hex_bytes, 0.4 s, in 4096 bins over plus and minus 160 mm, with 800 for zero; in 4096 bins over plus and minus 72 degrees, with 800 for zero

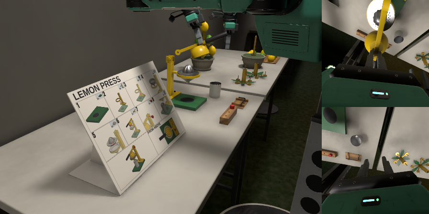R 344 252 1432, -1 100 0, 12 0 99, 40. L 182 203 1257, 33 90 -28, 30 18 94, 12. Base. Camera 500, 0 39 92, 100 0 0

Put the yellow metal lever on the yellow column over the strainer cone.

800800800800800800A2B87281C814800800800FFF800800800
